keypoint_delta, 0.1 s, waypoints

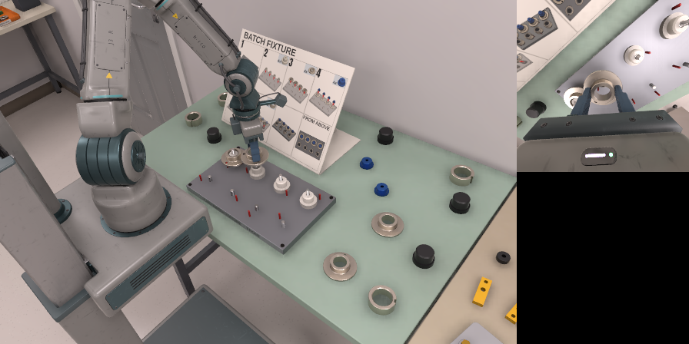R -104 745 878, 0 100 0, 23 0 -97, 43. Base. Camera 850, -8 68 73, 99 12 0

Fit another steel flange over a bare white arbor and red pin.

R500504500501501490496501510 B500500500
